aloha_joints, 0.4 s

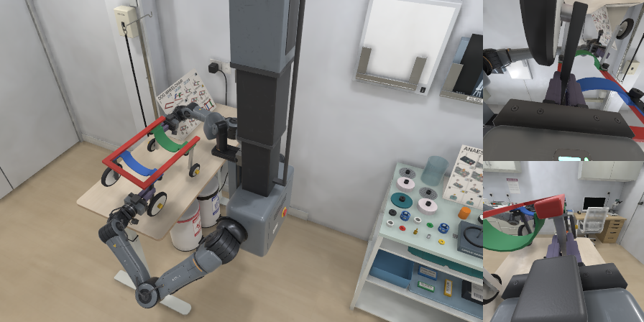R joints 90 37 -85 36 -31 88 49, 691 -251 1114, 5 100 5, 98 -6 21, 15. L joints 43 36 -23 97 -64 39 38, 501 74 1063, -8 -100 5, 97 -7 21, 15. Torso joints 291. Base. Camera -375 911 2228, 33 -67 -66, -90 -44 -1
[0.755, 0.636, -0.399, 1.692, -1.114, 0.677, 0.662, 0.16, 1.562, 0.640, -1.487, 0.623, -0.542, 1.528, 0.850, 0.16, 0.291, 0.000, 0.000, 0.000]

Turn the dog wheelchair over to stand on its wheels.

[0.738, 0.614, -0.365, 1.695, -1.142, 0.660, 0.857, 0.00, 1.495, 0.590, -1.496, 0.535, -0.572, 1.555, 0.955, 0.00, 0.292, 0.000, 0.000, 0.000]
